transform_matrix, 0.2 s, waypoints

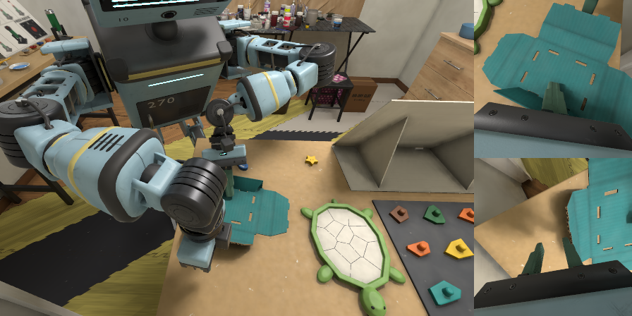R 652 -115 853, 0 1 -100, -75 66 1, 38. L 514 5 818, 58 -16 -80, -45 -88 -16, 0. Base. Camera 830 -160 1300, -61 36 -70, 49 87 2
right matrix: -0.660 -0.752 -0.001 0.652 -0.752 0.659 0.013 -0.115 -0.009 0.009 -1.000 0.853; gripper: 0.038
left matrix: 0.674 -0.455 0.582 0.514 -0.453 -0.877 -0.161 0.005 0.583 -0.155 -0.797 0.818; gripper: 0.000
base: 0.000 0.000 0.000

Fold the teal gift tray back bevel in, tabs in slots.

right matrix: -0.660 -0.751 0.001 0.643 -0.751 0.660 0.011 -0.106 -0.009 0.007 -1.000 0.857
left matrix: 0.684 -0.459 0.567 0.514 -0.458 -0.875 -0.157 0.005 0.568 -0.152 -0.809 0.807
